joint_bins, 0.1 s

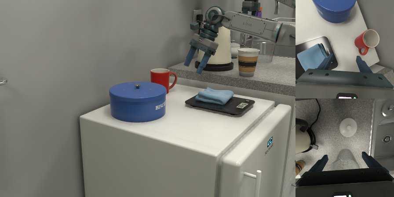R joints 53 0 59 0 -111 0, 755 -240 236, 0 0 -100, 0 -100 0, 110. L joints 40 2 61 -14 -83 63, 771 320 125, 30 27 -92, 88 -45 15, 75. Torso joints 919. Camera 160 1497 425, 55 -78 -31, -82 -58 -1

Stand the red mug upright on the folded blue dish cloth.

128 128 128 128 128 128 255 128 127 128 123 136 118 188 128
